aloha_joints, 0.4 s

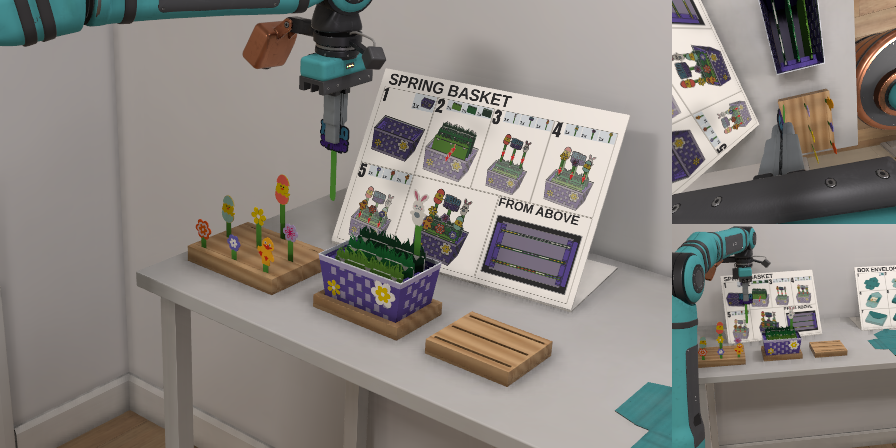R joints 43 4 88 0 88 -110, 529 -432 229, 0 0 -100, -92 39 0, 1. Camera -977 -875 735, 89 26 -38, 29 -96 3
[0.749, 0.066, 1.542, 0.006, 1.530, -1.918, 0.01]

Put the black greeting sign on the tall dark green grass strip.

[0.902, 0.103, 1.497, 0.001, 1.539, -2.070, 0.00]
